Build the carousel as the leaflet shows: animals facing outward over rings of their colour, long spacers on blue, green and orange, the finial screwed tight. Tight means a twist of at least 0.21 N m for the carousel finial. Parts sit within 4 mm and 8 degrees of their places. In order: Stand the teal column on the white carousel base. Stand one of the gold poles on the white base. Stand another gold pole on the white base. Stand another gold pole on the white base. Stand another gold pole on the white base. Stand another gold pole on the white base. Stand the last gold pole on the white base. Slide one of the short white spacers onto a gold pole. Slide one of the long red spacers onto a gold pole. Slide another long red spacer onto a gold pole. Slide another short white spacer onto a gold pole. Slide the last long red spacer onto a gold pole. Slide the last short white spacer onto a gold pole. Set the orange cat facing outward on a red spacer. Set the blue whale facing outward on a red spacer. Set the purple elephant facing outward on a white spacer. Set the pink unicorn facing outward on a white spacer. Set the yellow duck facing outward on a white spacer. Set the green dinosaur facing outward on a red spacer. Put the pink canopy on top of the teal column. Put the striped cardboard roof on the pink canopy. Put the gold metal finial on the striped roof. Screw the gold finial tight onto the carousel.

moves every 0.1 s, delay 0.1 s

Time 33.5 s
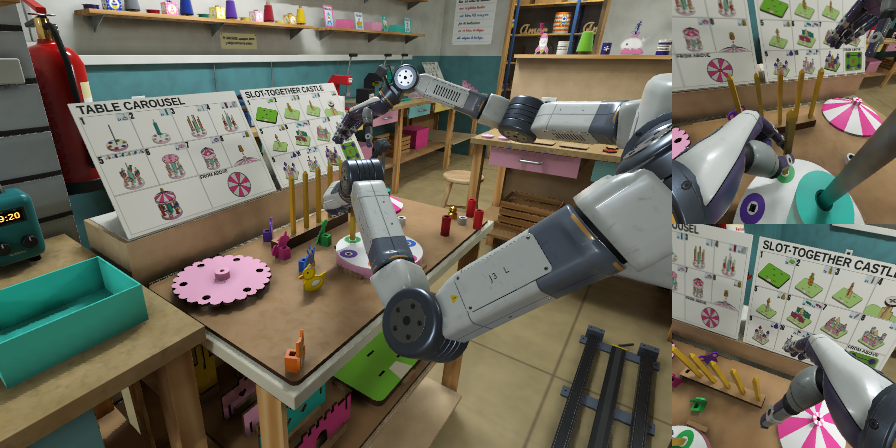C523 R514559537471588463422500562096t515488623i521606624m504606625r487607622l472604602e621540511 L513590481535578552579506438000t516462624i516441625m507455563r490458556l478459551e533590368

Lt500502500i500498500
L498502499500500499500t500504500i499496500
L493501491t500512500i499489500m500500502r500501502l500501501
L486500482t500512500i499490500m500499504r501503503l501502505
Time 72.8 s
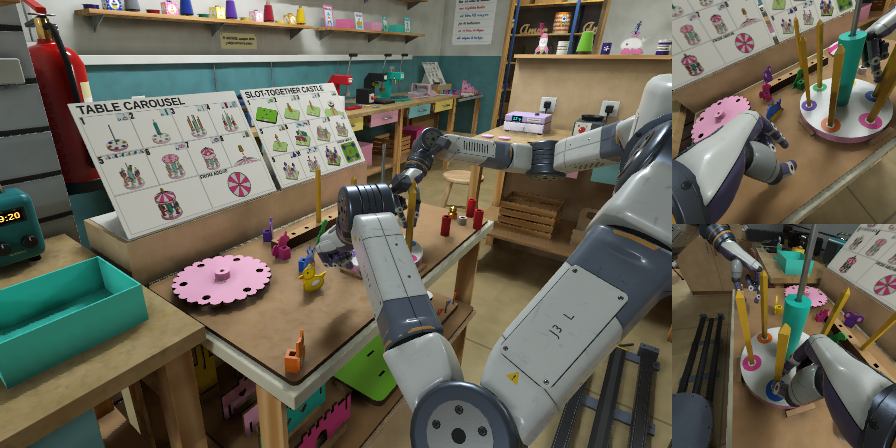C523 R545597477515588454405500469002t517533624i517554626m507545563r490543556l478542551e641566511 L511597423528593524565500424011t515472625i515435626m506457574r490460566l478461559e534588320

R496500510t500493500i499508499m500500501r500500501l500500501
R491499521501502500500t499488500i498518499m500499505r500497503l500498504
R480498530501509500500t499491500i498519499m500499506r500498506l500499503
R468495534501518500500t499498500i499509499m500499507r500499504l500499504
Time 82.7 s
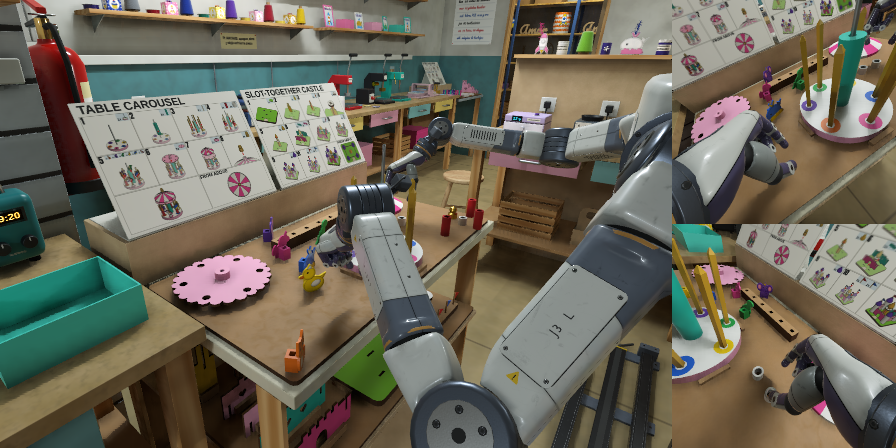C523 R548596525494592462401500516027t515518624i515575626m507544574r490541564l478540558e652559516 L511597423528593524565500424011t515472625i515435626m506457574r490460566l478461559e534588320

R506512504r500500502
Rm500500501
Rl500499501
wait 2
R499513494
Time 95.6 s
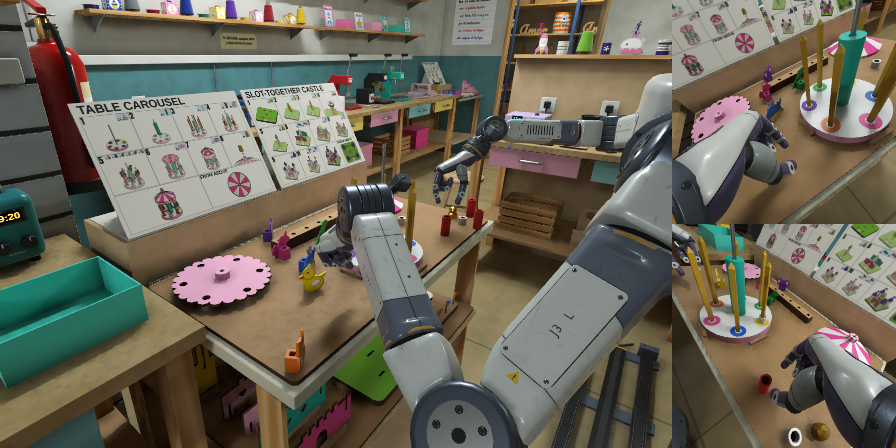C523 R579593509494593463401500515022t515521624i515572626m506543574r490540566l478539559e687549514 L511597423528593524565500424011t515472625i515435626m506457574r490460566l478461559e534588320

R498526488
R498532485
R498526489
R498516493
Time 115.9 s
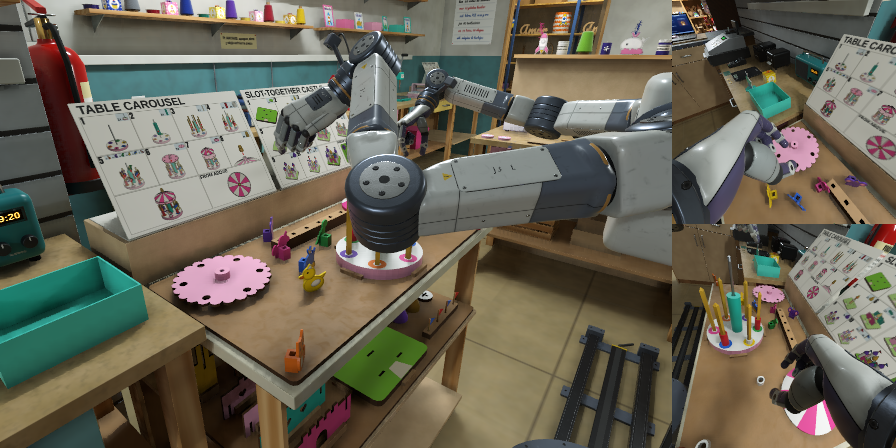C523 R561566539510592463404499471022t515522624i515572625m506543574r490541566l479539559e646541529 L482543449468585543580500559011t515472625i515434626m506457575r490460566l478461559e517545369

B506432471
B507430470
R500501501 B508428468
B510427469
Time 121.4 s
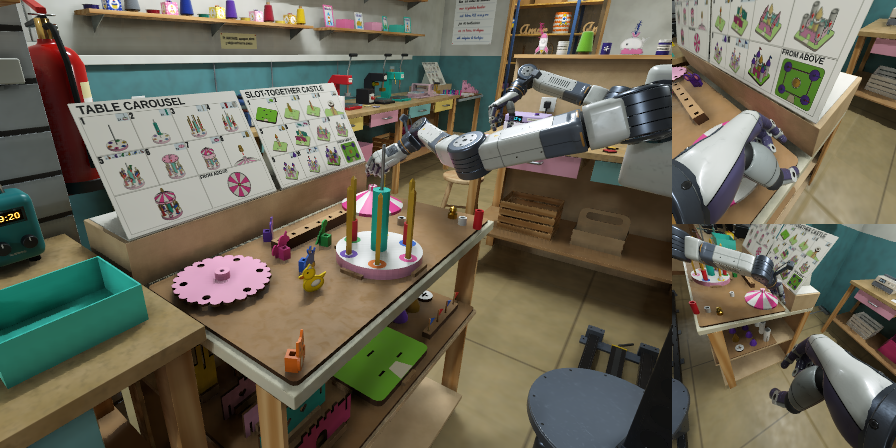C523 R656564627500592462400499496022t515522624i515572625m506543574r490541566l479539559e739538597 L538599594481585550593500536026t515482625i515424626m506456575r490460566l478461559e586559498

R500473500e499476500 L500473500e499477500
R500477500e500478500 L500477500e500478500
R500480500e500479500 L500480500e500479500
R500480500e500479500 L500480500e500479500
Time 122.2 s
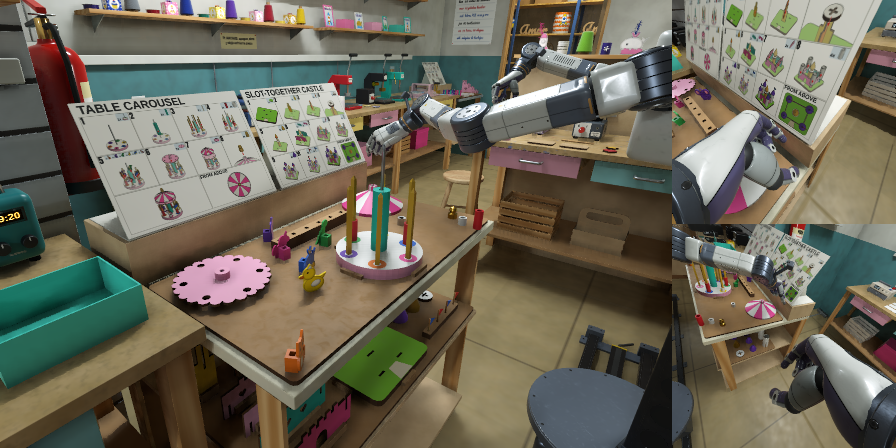C523 R656546627500592462400499496022t515522624i515572625m506543574r490541566l479539559e738521597 L538580594481585550593500536026t515482625i515424626m506456575r490460566l478461559e586542498

R500479500e500479500 L500479500e500479499
R500479500e500479500 L500479500e500479500
R500480500e500480500 L500480500e500480500
R500482500e500481500 L500482500e500481500
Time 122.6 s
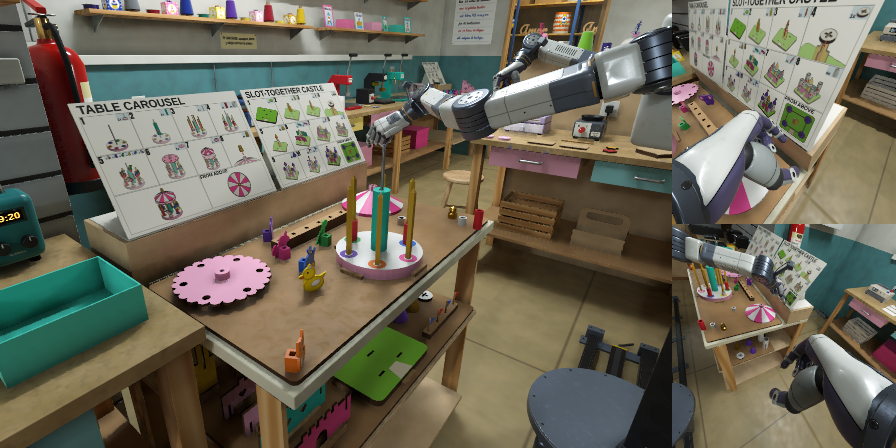C523 R656537627500592462400499496022t515522624i515572625m506543574r490541566l479539559e738513597 L538571594481585550593500536026t515482625i515424626m506456575r490460566l478461559e586534498

R500481500e500481500 L500482500e500481500
R500482500e500481500 L500483500e501481500
R500487500e501484500 L500487500e502483500
hold
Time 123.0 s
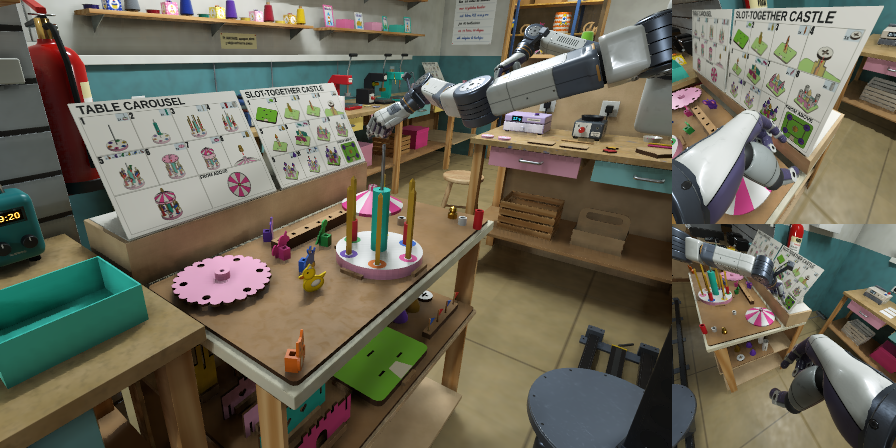C523 R656530627500592462400499496022t515522624i515572625m506543574r490541566l479539559e738506597 L538565594481585550593500536026t515482625i515424626m506456575r490460566l478461559e586527497

hold
hold
hold
hold
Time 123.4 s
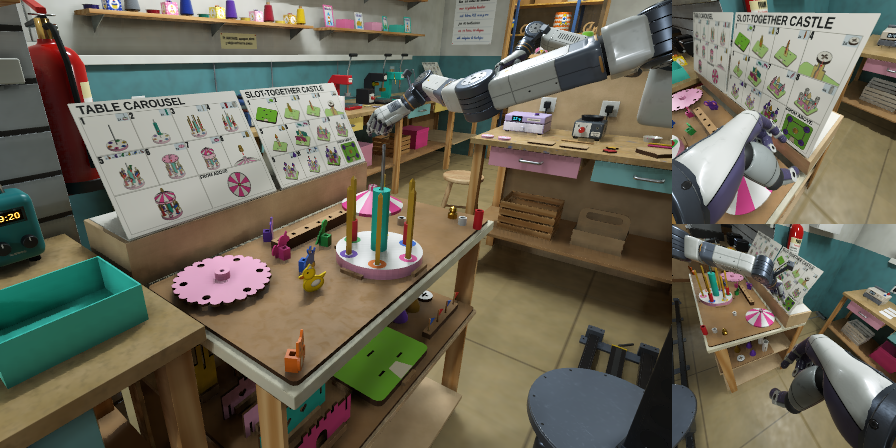C523 R656529627500592462400499496022t515522624i515572625m506543574r490541566l479539559e739504597 L538563594481585550593500536026t515482625i515424626m506456575r490460566l478461559e587524498

hold
B499504505
B495514518
B490527536
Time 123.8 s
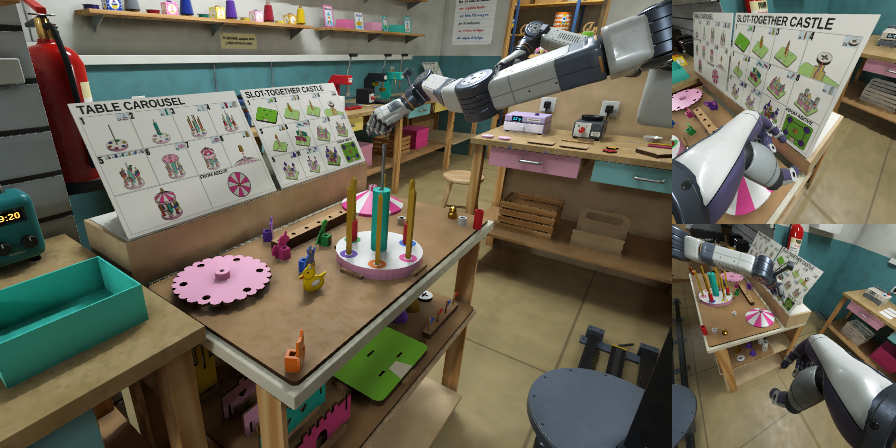C523 R656529627500592462400499496022t515522624i515572625m506543574r490541566l479539559e738504597 L538563594481585550593500536026t515482625i515424626m506456575r490460566l478461559e586524497

B487540553
B486548564
L496501495 B487553570
B490552567
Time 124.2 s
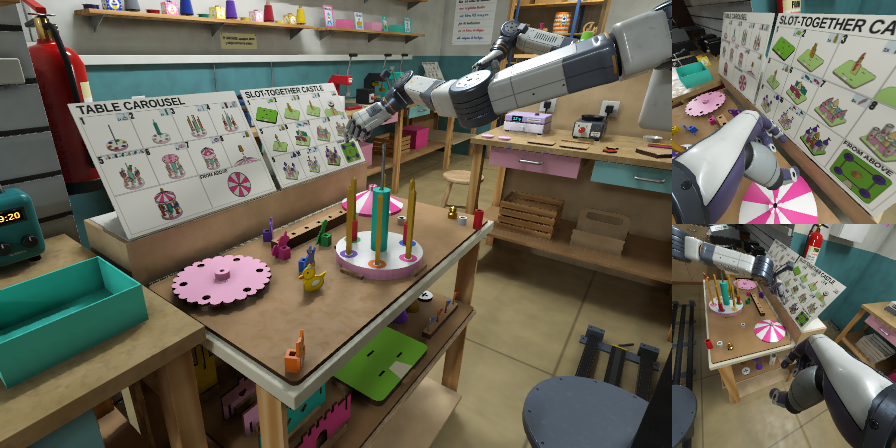C523 R625529607505592462402499483022t515522624i515572625m506543574r490541566l479539559e711504588 L513563558474585546587501548026t515482625i515424626m506456575r490460566l478461559e574524468

B494546559
B497535545
B498522529
B499508512
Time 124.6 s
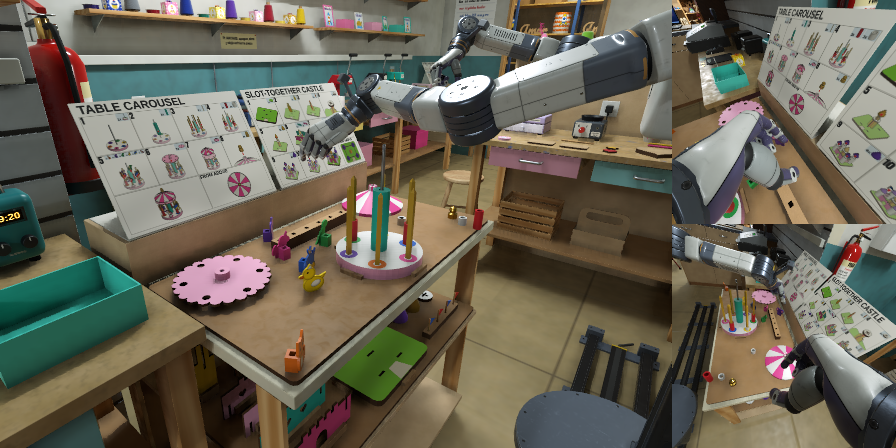C523 R590528578512592464406500467022t515522624i515572625m506543574r490541566l479539559e676503573 L487563512467584542579500561026t515482625i515424626m506456575r490460566l478461559e561524431

hold
hold
hold
hold
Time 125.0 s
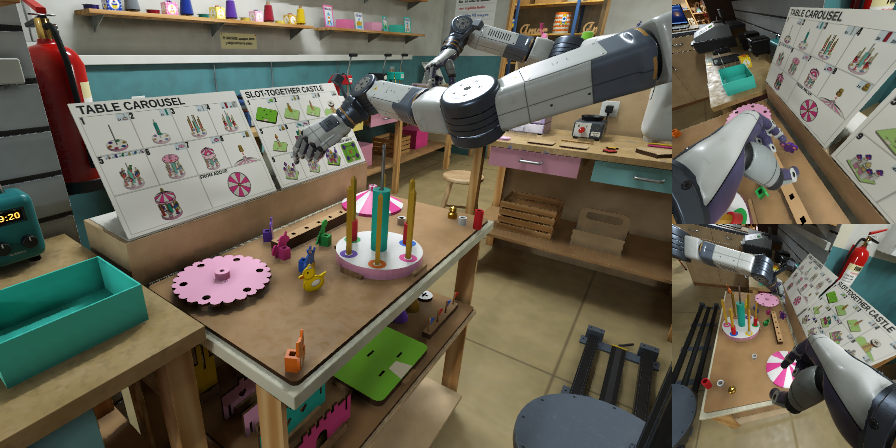C523 R584529573513592464407499464022t515522624i515572625m506543574r490541566l479539559e672503571 L484563504466585541577500564026t515482625i515424626m506456575r490460566l478461559e560524427

hold
hold
hold
hold
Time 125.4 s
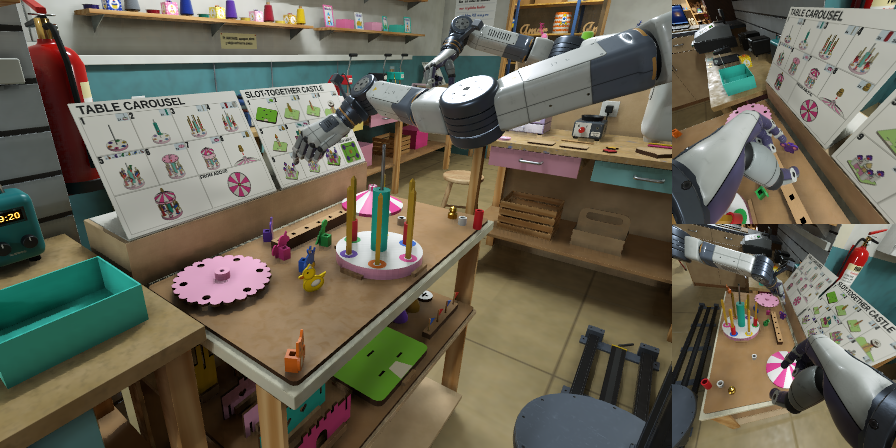C523 R584528572513592464407499464022t515522624i515572625m506543574r490541566l479539559e672504571 L483563503466585541577500564026t515482625i515424626m506456575r490460566l478461559e560524427

hold
hold
L508498505499505499500
L520495513499511499500
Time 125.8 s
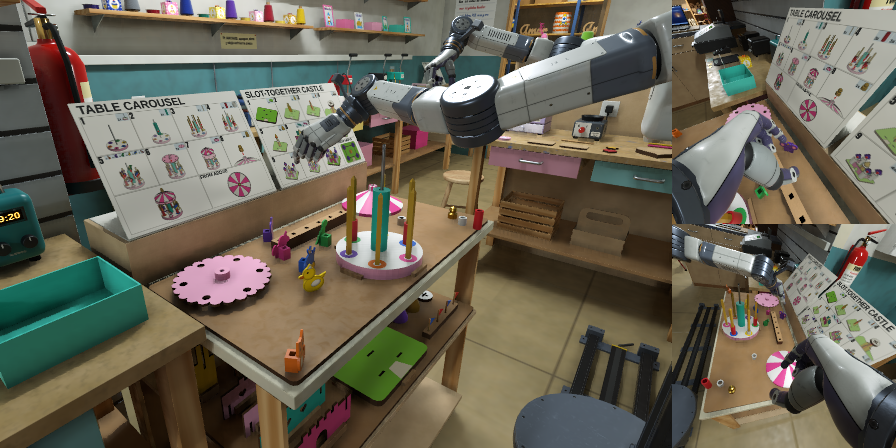C523 R584529573513592464407499464022t515522624i515572625m506543574r490541566l479539559e672504571 L483563503466585541577500564026t515482625i515424626m506456575r490460566l478461559e560524427

L535496521498517499500
L546499523497521499500
L554507523496524498500e500508482
L558514519496526498500
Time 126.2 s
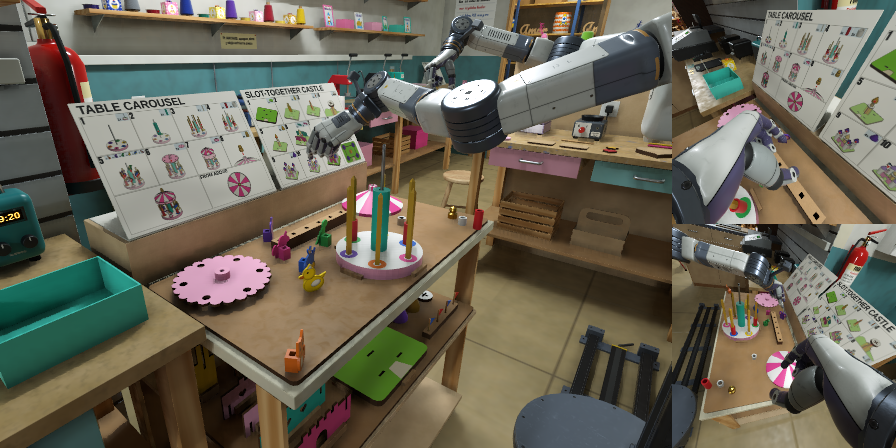C523 R584529572513592464407499464022t515522624i515572625m506543574r490541566l479539559e672504571 L492562509473586544586501552026t515482625i515424626m506456575r490460566l478461559e560526423

L560522515496527498500
L560528511496527498500
L558535507496527499500
L555539504496527499500e505512479
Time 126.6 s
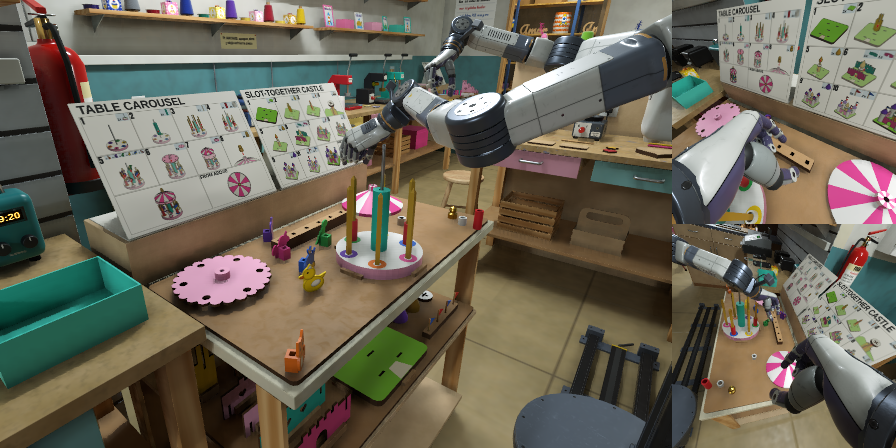C523 R584528572513592464407499464022t515522624i515572625m506543574r490541566l479539559e672504571 L518569516492589545599501516026t515482625i515424626m506456575r490460566l478461559e561531416

L550542500496527500500e505511480
L545543499496526500500e505510483
L538544498496523500500e506511487
L529538499497519500500e505509493
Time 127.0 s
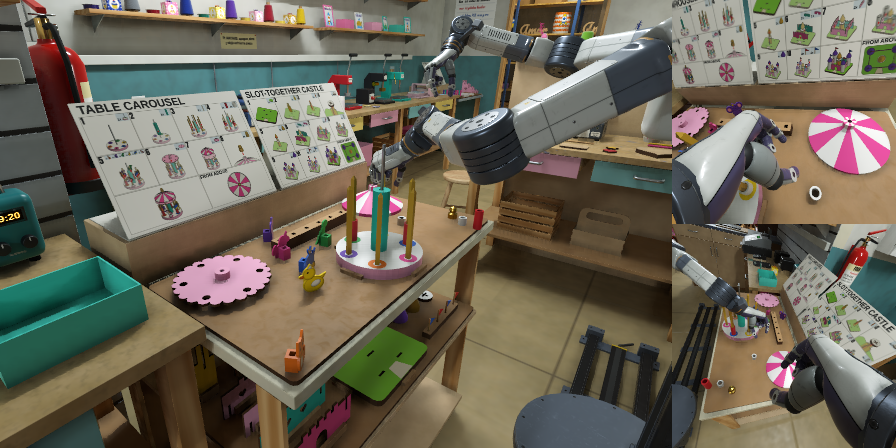C523 R584528572513592464407499464022t515522624i515572625m506543574r490541566l479539559e672504571 L539585517507592540598501480026t515482625i515424626m506456575r490460566l478461559e563536409

L520533501498514500500e505508498
L512527503499510500500e504507502
L506516504e503504503
L502507502
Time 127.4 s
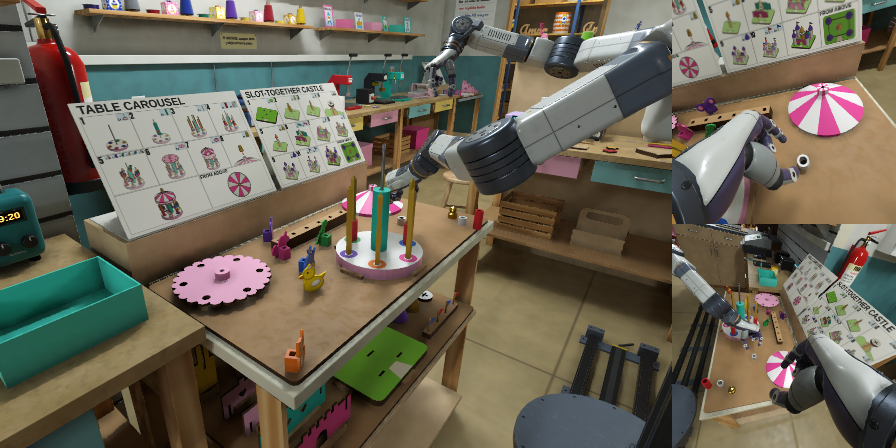C523 R584528572513592464407499464022t515522624i515572625m506543574r490541566l479539559e672504571 L548598517515593535592500460026t515482625i515424626m506456575r490460566l478461559e565539408

hold
hold
hold
L501513505
L503526509
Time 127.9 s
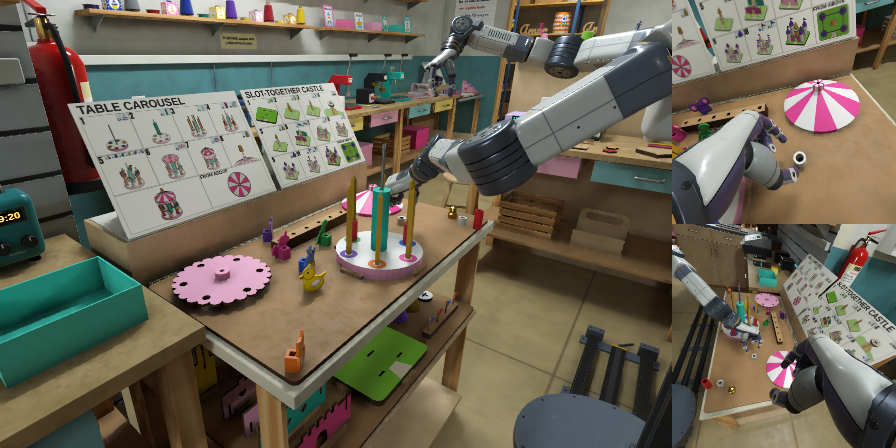C523 R584528572513592464407499464022t515522624i515572625m506543574r490541566l479539559e672504571 L549600517515593534591500459026t515482625i515424626m506456575r490460566l478461559e566540408

L505532511
L504526510500500501500
L502516506
hold
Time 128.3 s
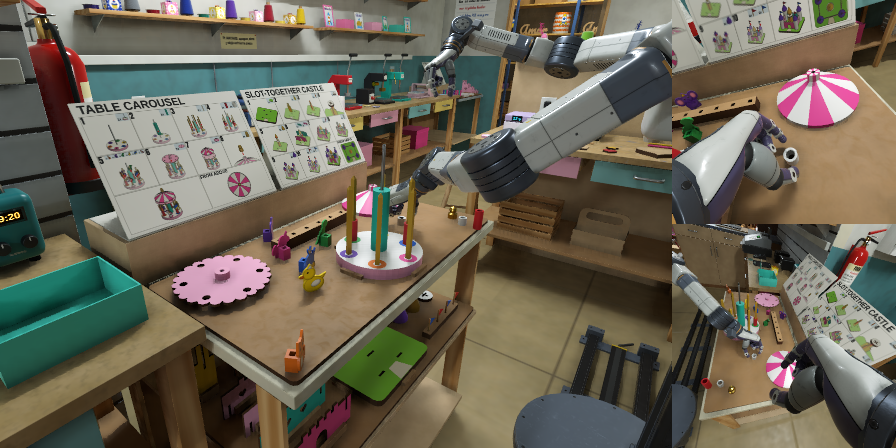C523 R584529573513592464407499464022t515522624i515572625m506543574r490541566l479539559e672504571 L550610521515593534591500459026t515482625i515424626m506456575r490460566l478461559e569544413

hold
hold
L500500500
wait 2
Lt500493500i500506500
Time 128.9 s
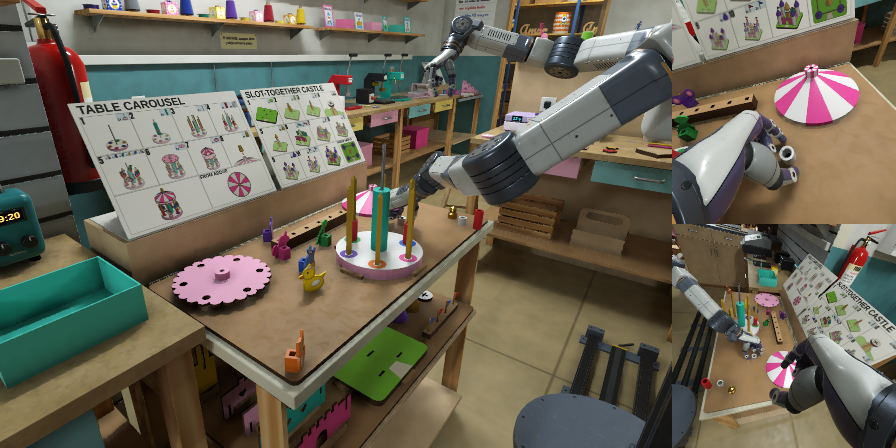C523 R584528573513592464407499464022t515522624i515572625m506543574r490541566l479539559e672504571 L550612521515593534591501459026t515482625i515424626m506456575r490460566l478461559e570545414

hold
Li500506500
Lt500494500i499506500
Lt500495500i499506500
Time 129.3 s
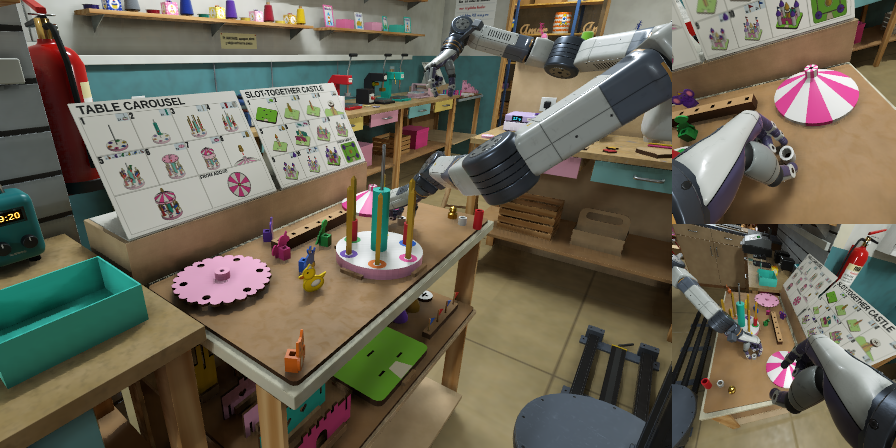C523 R584528572513592464407499464022t515522624i515572625m506543574r490541566l479539559e672504571 L550612521515593534591501459017t515475625i516430626m506457575r490460566l478461559e570545414

Lt500495500i500506500
Lt500495500i501507500
Lt500499499i500503499
Lt500494498i500507498m500500499r500500499
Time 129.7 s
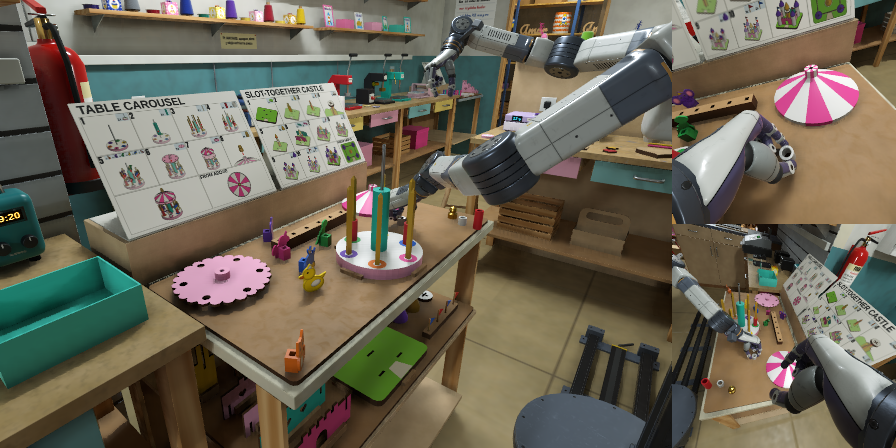C523 R584528572513592464407499464022t515522624i515572625m506543574r490541566l479539559e672504571 L550612521515593534591501459010t515471625i515435626m506457575r490460566l478461559e570545414

Lt501490497i501510497m500500497r500500497l501500497
L500493500t501488497i502510497
L500480500i502511497m500500497r500500497e492490497
L496463498t500495499i501505499m500500497r500500497l501499498e486482492
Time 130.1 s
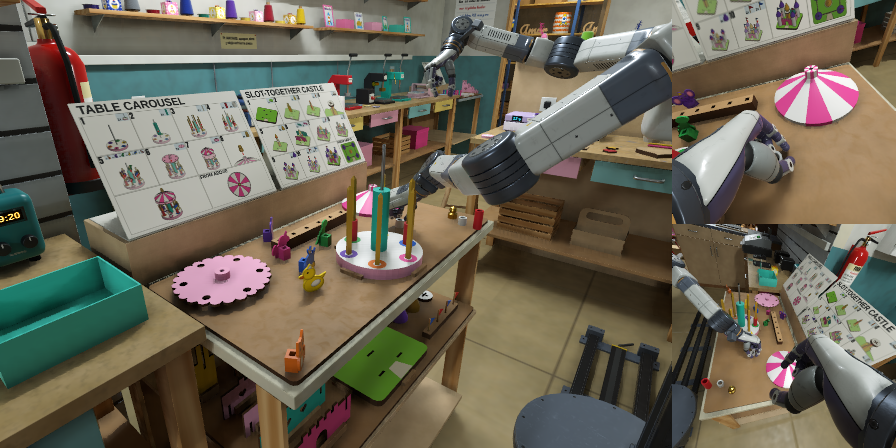C523 R584529573513592464407499464022t515522624i515572625m506543574r490541566l479539559e672504571 L550610521515593534591501459000t516463623i517444624m506457572r490460564l479461557e570545414

L490450494t500498500i500502500m500500497l501499498e482476488
L500502500t499503502i499497502m500500504r500500504l500501504e501501500
Lt499502502i499498502e507510506
Lt499501502l500501504
